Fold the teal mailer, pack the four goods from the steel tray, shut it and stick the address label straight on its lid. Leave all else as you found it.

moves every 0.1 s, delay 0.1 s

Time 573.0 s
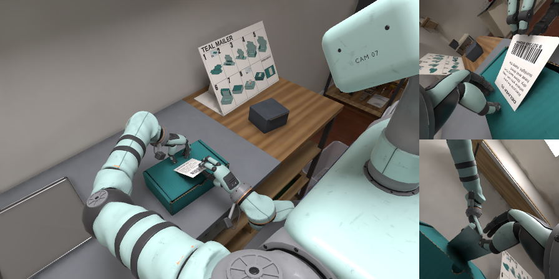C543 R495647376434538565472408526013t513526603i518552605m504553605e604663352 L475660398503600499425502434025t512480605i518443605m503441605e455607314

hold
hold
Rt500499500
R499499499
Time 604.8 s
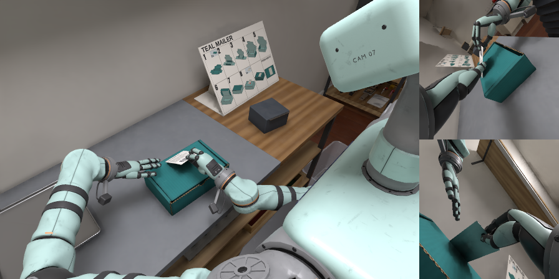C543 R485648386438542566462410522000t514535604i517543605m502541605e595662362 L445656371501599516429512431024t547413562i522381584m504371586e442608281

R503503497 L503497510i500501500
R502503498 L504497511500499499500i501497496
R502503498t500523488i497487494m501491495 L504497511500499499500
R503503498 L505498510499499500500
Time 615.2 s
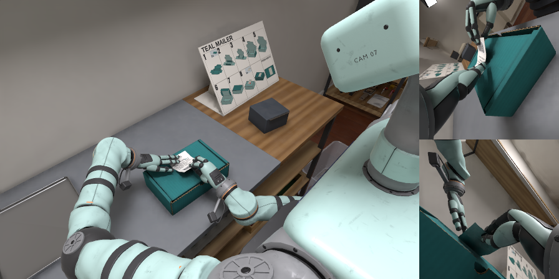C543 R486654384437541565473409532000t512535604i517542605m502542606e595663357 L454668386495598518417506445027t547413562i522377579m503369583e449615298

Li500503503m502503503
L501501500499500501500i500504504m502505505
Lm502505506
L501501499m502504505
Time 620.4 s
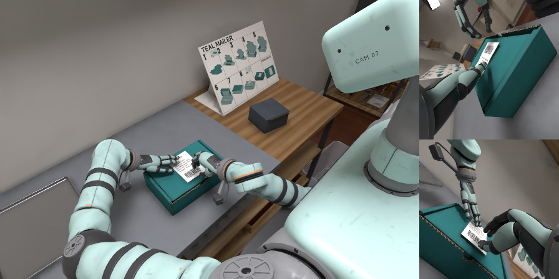C543 R492652380464587534442450565017t512524604i518554605m503554606e587662356 L454668386498598519417509445025t547413562i522380581m504371585e449616298

R508490505501495499500 Li501503504m501511511
R508490505501495498500e505499516
R508489505501496498500e504498518 Li501504504
R508490505501496499500 Li500504505
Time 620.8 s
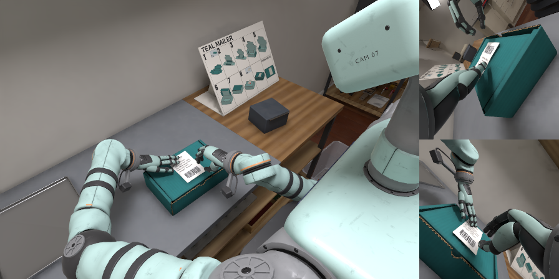C543 R495648382463587533437451560017t512524604i518554605m503554606e588661364 L454668386497598519417509445025t547413562i523380581m504371585e449615298

R507492504501496499500e504498514
R504494502
Li501504504
Li500505505
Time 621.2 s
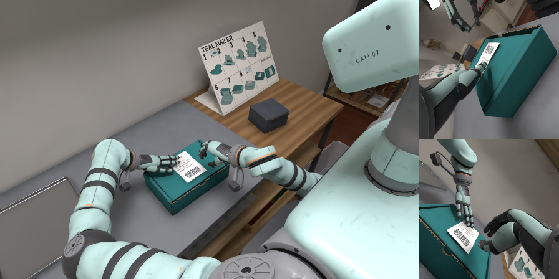C543 R497646383463587532434451557017t512524604i518554605m503554606e589661367 L454668386498598519417509445025t547413562i522380582m504371585e449615298

hold
Li501504504m500511510
hold
Lm501512510
R500500501
hold
Lm501513511
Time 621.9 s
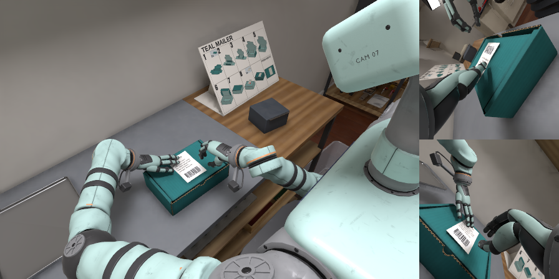C543 R497646384463587532434451557017t512524604i518554605m503554606e590661367 L454668386498598519417509445024t547413562i523380582m504372585e449615298

hold
Li500503503m500512511
R502497502500499500500t500494500i500507500m500507499e501498509 L499504499
R505495507500497500500t500489500i500512500m500512499 L499502499
R508494511499495499500t500484500i500517500m500514500 L500500500i501503503
R510493512499494499500t500484500i500516500m500516500e511496518 L500498500i501503503
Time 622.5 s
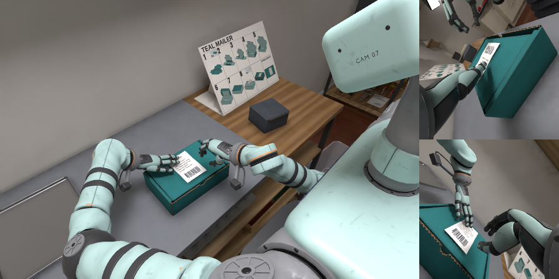C543 R498645386462587531432451555032t512517604i518562605m503562605e592660372 L455667386497598519417508445024t547413562i522380582m504372586e449615298

R511492513500494499500 L499496499m500511511
R512492514500494499500 L499495499i500502502
R512492515499493499500 L500494498i500498499
R513492516499493500500 L501493497499500503500i499497497
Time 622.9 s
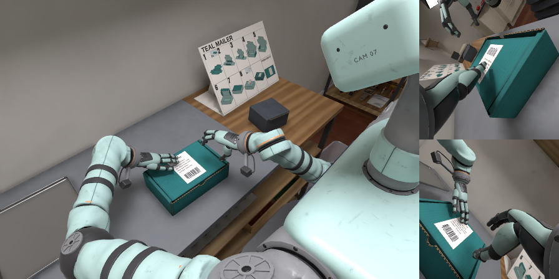C543 R503642392461588526426453548058t512504604i518575605m503575605e598658380 L454665386496598518417506445020t547413562i523383585m504377592e448613298

R514492517500493500500 L503492496499500503500m500505504
R515493517500493499500 L504493495499500502500m501502502e495492496
R516493517499493499500 L504494494i500501500m501499500
R516494517499493499500e526482523 L504496494499500501500i500501500m500493494
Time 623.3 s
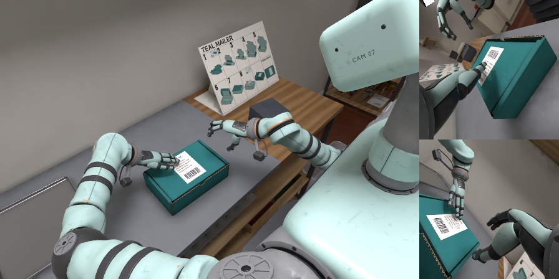C543 R508640399459589521421454540059t512503604i518575605m503575605e607653390 L455663385493598517417503445018t547413562i522382585m504382596e446611296

R515495517500493499500 L504498495i500497496m500493493
R515496516500494500500 L505499494m499494494
R515497515500494500500 L505500493m500495495
R515497515500494500500 L505500494i501497496m500496496
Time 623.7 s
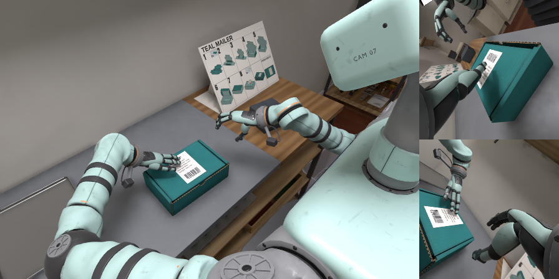C543 R515638407458589517417455532059t512503604i518575605m503575605e619645398 L457663383492598516417502445022t547413562i522382585m504374589e445610293

R514497514499494500500 L505500494m500498497
R513497514500494499500 L505499493
R512497512500495499500 L505499493
R511498511500496500500 L505500494m500501500
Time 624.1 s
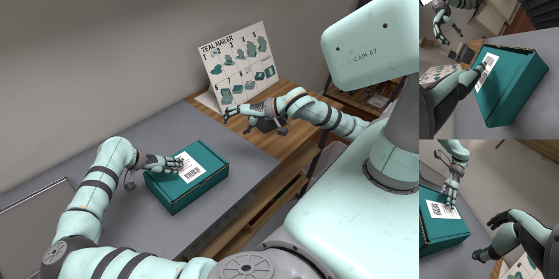C543 R521637413457590512414456525059t512503604i518575605m503575605e629636402 L459663380492598516417502445023t547413562i522382585m504373588e445611291

R508499507500497500500 L503500495m500501500
R504498502 Lm500497496
hold
R500499499500500500500
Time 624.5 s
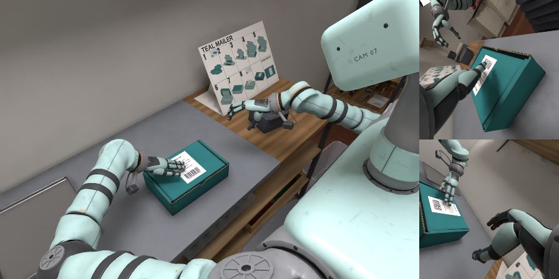C543 R523637416457590511413456522059t512503604i518575605m503575605e632633403 L460663379492598516417502445022t547413562i522382585m504375591e445611290

hold
Li500501500
Li500498497
Li500497496m500501500
R501499498 L500499498m500497497
hold
R500498498
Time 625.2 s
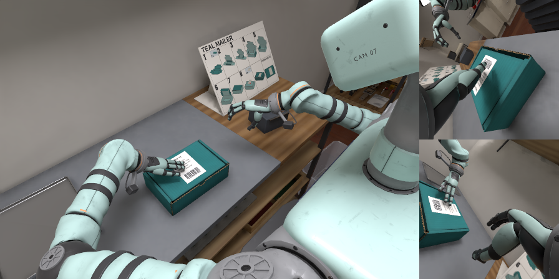C543 R523637416457590510413456522059t512503604i518575605m503575605e632633403 L460663379492598516417502445022t547413562i522382585m504374590e444611290

Li500501500m500500499
Li500498497m500500499
hold
L500500499m500501500
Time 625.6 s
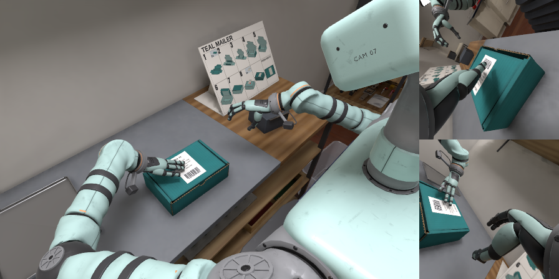C543 R523637416457590510413456522059t512503604i518575605m503575605e632633403 L460663379492598516417502445022t547413562i522383586m504374590e444611290

L500501499m500497496
L500502499
L500502498
L500502498
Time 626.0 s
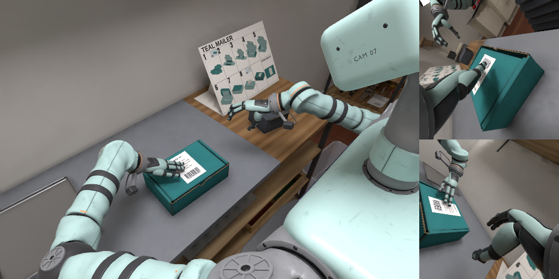C543 R523637416457590510413456522059t512503604i518575605m503575605e632633403 L460665379492598516416502445022t547413562i522382585m504374590e445612290

L501503499
L501503499
L501503499m500497496
R501499499 L501504500i501497496
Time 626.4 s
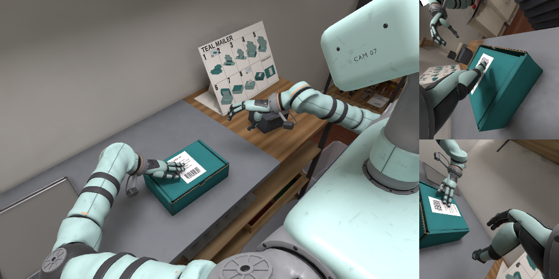C543 R523637415457590510413456522059t512503604i518575605m503575605e632633403 L460666378492598516417503445023t547413562i522382584m503373588e445613290

L500505500m500498496
L500505500i501498496m500502501
L501505499i501498497m501499498
Li501499497m501500498
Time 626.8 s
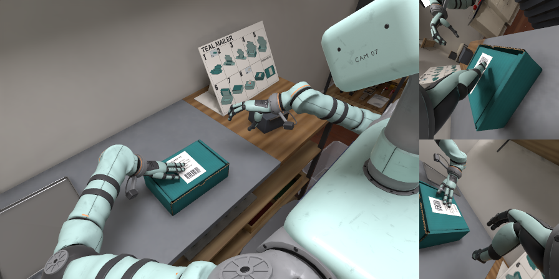C543 R523637415457590510413456522059t512503604i518575605m503575605e632633403 L460667379494598517417504445025t547413562i522380582m503371586e446614290

Li501499497m501500498
L501503500i502499497m501500498
Li502500497m501503501
Lm502501498
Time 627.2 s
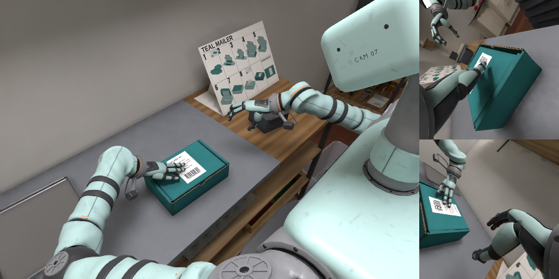C543 R523637415457590510413456522059t512503604i518575605m503575605e632633403 L459668378494598517417505445026t547413562i522379581m503370584e446614289

hold
Li502501499m502500498
L501500499499500502500m501502501
Li501501501m501502502
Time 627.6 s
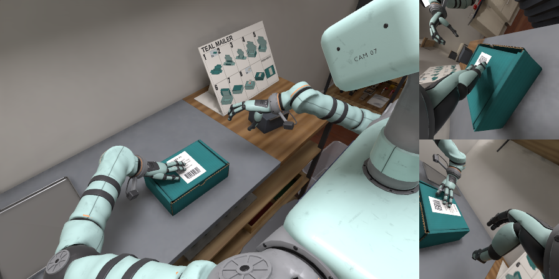C543 R523637416457590510413456522059t512503604i518575605m503575605e632633403 L460668379493598517417504445027t547413562i523378577m504369580e446614290

Li501501502m501502503
L500501499i501502503m501502504
L500502498i501502503m501503504
L501503498i501502504m501503505
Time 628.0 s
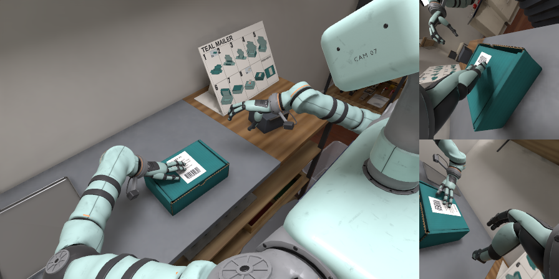C543 R523637415457590510413456522059t512503604i518575605m503575605e632633403 L460668379493598517417504444027t547413562i523378577m504369580e446614290

L501504498
Lm501504506
Li501503505
Lm502505507
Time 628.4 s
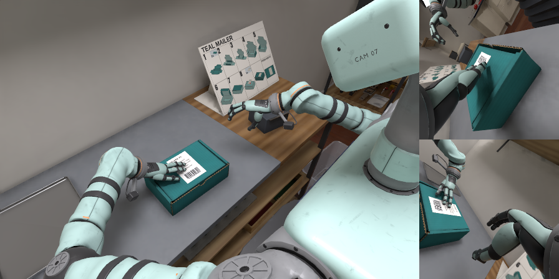C543 R523637415457590510413456522059t512503604i518575605m503575605e632633403 L460668378494598517417505444028t547413562i522377577m503368580e446615289

Lm502505507
Li501505506m502505507
Li501506507
Lm502506508
Li502506507m503507509
Li502506507m503508509
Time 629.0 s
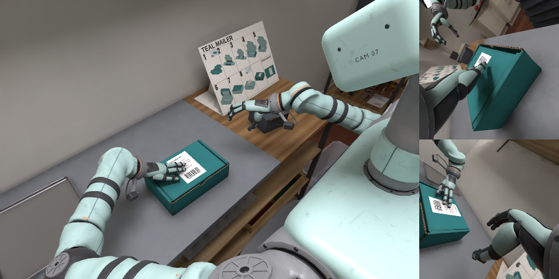C543 R523637415457590510413456522059t512503604i518575605m503575605e632633403 L460668378495598518417506444027t547413562i522378579m503368583e446615289

L500502499i502507507m503509510
L500499499i502506506m503509510
L500497499i501506506m503508508
L499496499m502508508
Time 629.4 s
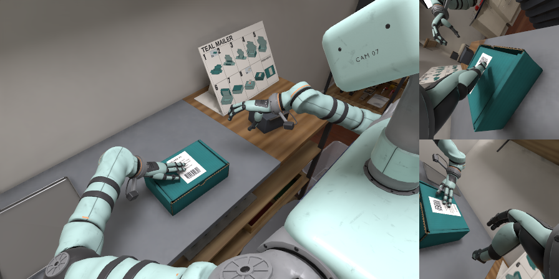C543 R523637416457590510413456522059t512503604i518575605m503575605e632633403 L460667379494598518417505444024t547413562i523381582m504371586e446614289

L499496498m502508507
L499495498m501506505
L500495499
L501495500i500498498m500502502
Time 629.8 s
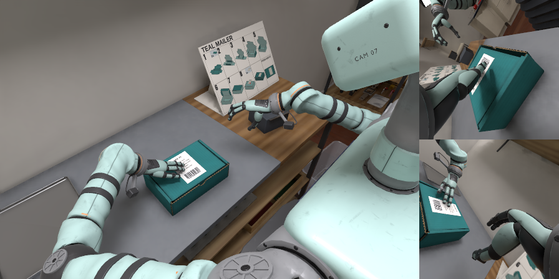C543 R523637416457590510413456522059t512503604i518575605m503575605e632633403 L460665379493598517417503445020t547413562i523384586m505376591e445612290

L502494503i499495495m499500500
L503494505m499498498
L503495507m499495495
L504496508m499495495
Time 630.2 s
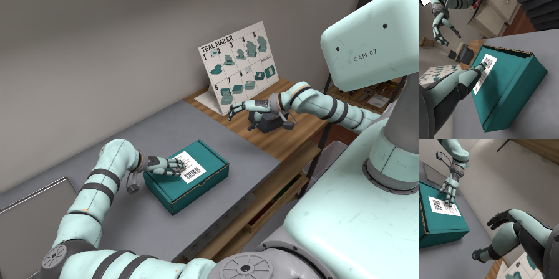C543 R523637415457590510413456522059t512503604i518575605m503575605e632633403 L460663381492598516417502445022t547413562i523380582m505376590e445611292

L503497508m499496496
L503498507
L504499507
L504501508
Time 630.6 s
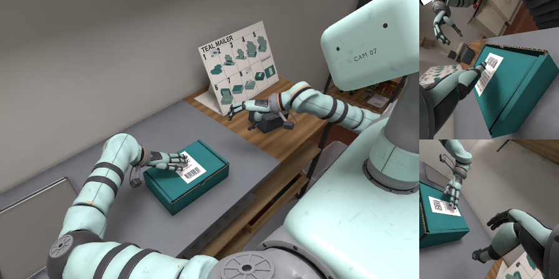C543 R523637416457590510413456522059t512503604i518575605m503575605e632633403 L462663385492598516417502445025t547413562i522380582m504371586e447611296

L504501507
L503501505
L502502503
L501502501
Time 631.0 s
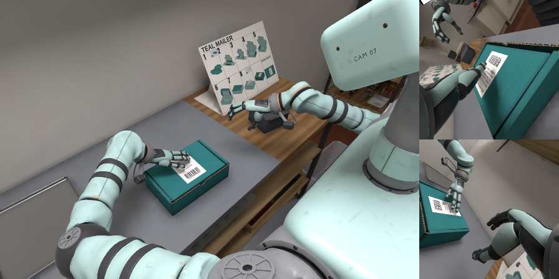C543 R523637416457590510413456522059t512503604i518575605m503575605e632633403 L463664388492598516417502445025t547413562i522380582m504371586e448612299

L501503499
L501504499
L500505499
L500505499
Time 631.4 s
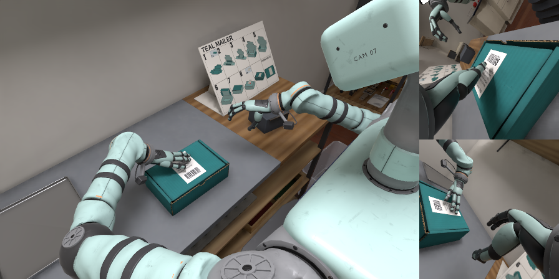C543 R523637415457590510413456522059t512503604i518575605m503575605e632633403 L463666388492598516417502445025t547413562i522380582m504371585e449613299

L500506499
L500506499
L500505499m500503503
Lm501503504
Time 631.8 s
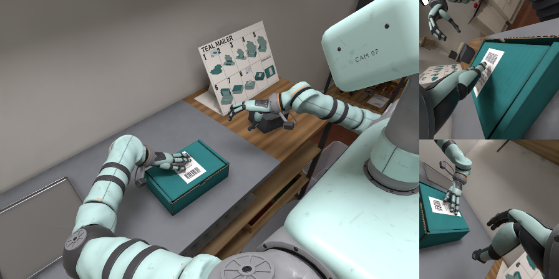C543 R523637415457590510413456522059t512503604i518575605m503575605e632633403 L463668388493598517417504445027t547413562i522377579m503368582e450615299

L501503500i501503504
Li501504504m501505506
Lm501505506
Li501504505m501506507
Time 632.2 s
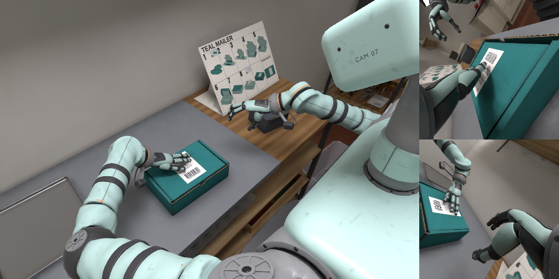C543 R523637415457590510413456522059t512503604i518575605m503575605e632633403 L463668388494598518417505445027t547413562i522378579m503368582e450615299

Li501503504
Li501504504
Li501505506m502506507
L501501499m502507508
L501498499
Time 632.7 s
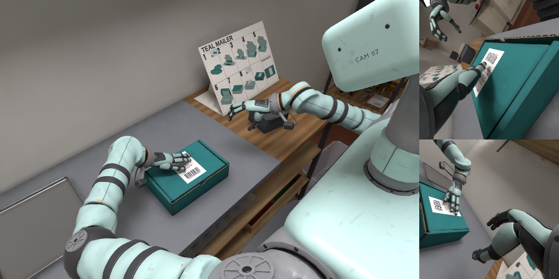C543 R523637415457590510413456522059t512503604i518575605m503575605e632633403 L463668388494598518417505445026t547413562i522379580m503370584e449615299

L501496499i502505505m502507508
L500495499
L499494498i501503503
L499494498
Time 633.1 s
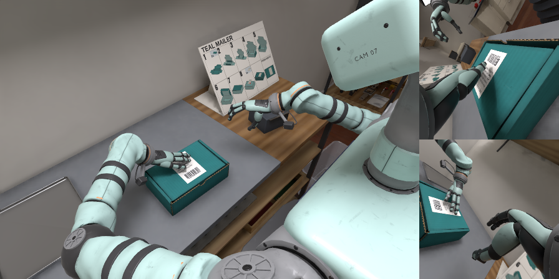C543 R523637416457590510413456522059t512503604i518575605m503575605e632633403 L463666388493598517417503445022t547413562i524383585m505374589e449613299

L500495498i499499499m500504504
L501495497i499497497m500502501
L503495495i499497496m499500500
L504496493m499496496
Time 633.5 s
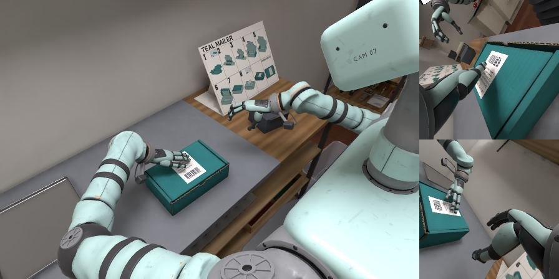C543 R523637416457590510413456522059t512503604i518575605m503575605e632633403 L464664387492598516417502445021t547413562i523381583m505377591e448612298

L505497491m499495495
L505497491i500499499m499496496
L506497491i500499500
L507498491m500499499
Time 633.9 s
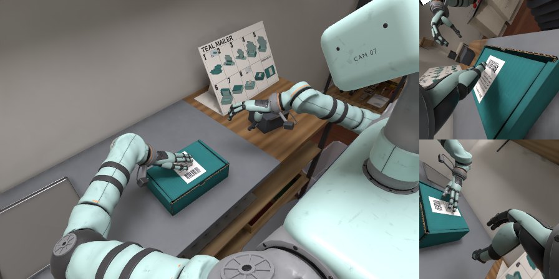C543 R523637415457590510413456522059t512503604i518575605m503575605e632633403 L466663384492598516417502445025t547413562i523379581m504371586e447612295

L506498491
L506498492m500500499
L507499492
L507500492e497498495
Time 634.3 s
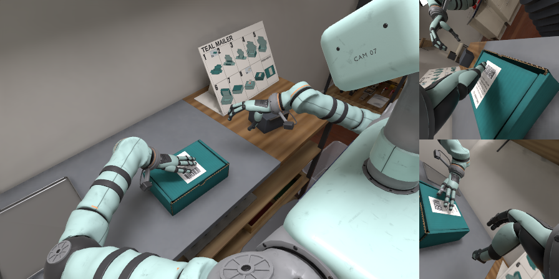C543 R523637416457590510413456522059t512503604i518575605m503575605e632633403 L469663381492598516417502445025t547413562i523379581m504371586e446612292

L507501492
L507502492
L505502493
L504502494
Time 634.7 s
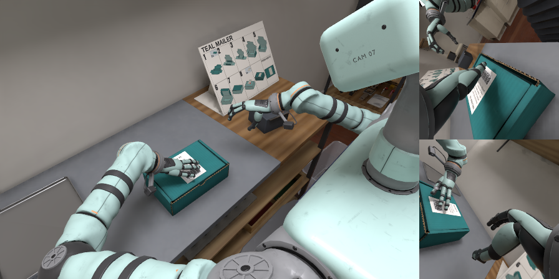C543 R523637416457590510413456522059t512503604i518575605m503575605e632634403 L472664378492598516417502445025t547413562i523379581m504371585e445612289

L503501495
L502501497
L501503499
L501505499
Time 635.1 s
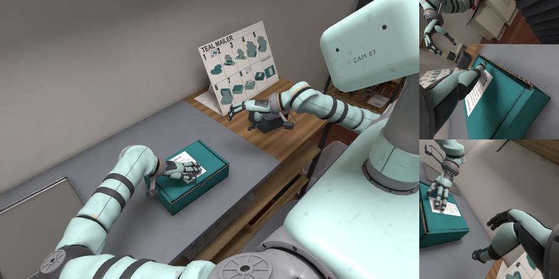C543 R523637415457590510413456522059t512503604i518575605m503575605e632634403 L472666377492598516417502445025t547413562i523379581m504371585e445613289

L500505499
L500505498m500501501
L500506498i500501501m500501501
L500507499i500501501m501501502
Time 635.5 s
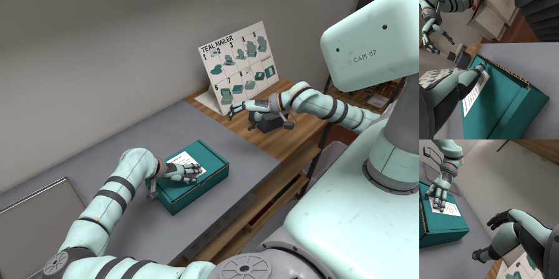C543 R523637415457590510413456522059t512503604i518575605m503575605e632634403 L472668377493598517417504445027t547413562i522378580m503369583e445614288

Lm501503505
Li501503503m502504505
Li501504504m502504505
hold
